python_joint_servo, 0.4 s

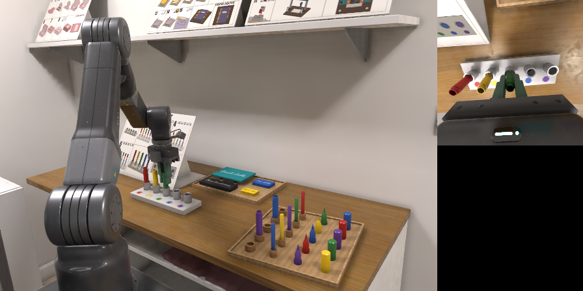R joints -39 46 80 0 54 38, 523 286 82, 0 0 -100, 0 -100 0, 17. Torso joints 480. Base. Camera -267 -615 529, 74 61 -27, 63 -78 -4
arm.servo_j([-0.673, 0.801, 1.389, 0.001, 0.947, 0.669])
arm.gripper.move(0.017)
torso.move(0.480)
base.move(0.000, 0.000, 0.000)

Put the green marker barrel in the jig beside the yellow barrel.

arm.servo_j([-0.673, 0.799, 1.392, 0.002, 0.946, 0.669])
arm.gripper.move(0.033)
